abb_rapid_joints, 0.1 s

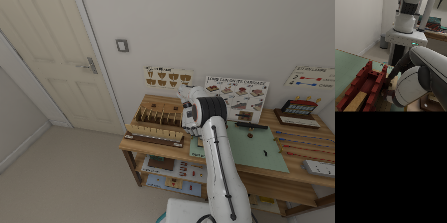R joints -13 56 66 -67 143 148, 556 21 841, -17 -46 -87, -99 4 17, 18, tips 21 39 177, 21 93 179, 9 62 94, -14 60 84, -31 57 76. Torso joints 467. Base. Camera 24 168 1538, 71 9 -70, 13 -99 0
MoveAbsJ [-12.9,56.3,65.7,-67.1,143.0,147.6], vmax, fine, tool0;
g_MoveTo 17.6;
Set_thumb [21.5,38.9,176.7];
Set_index [21.4,93.5,178.6];
Set_middle [8.9,62.1,94.4];
Set_ring [-14.5,59.5,84.0];
Set_little [-30.7,57.1,76.5];
Set_torso [467.3];
Set_base [0.0,0.0,0.0];

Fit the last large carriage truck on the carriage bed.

MoveAbsJ [-12.9,56.3,65.7,-67.1,143.0,147.5], vmax, fine, tool0;
g_MoveTo 16.5;
Set_thumb [21.0,39.4,176.3];
Set_middle [8.8,62.4,94.9];
Set_ring [-14.7,59.8,83.3];
Set_little [-30.3,57.6,76.2];
Set_base [-0.1,-0.1,0.0];
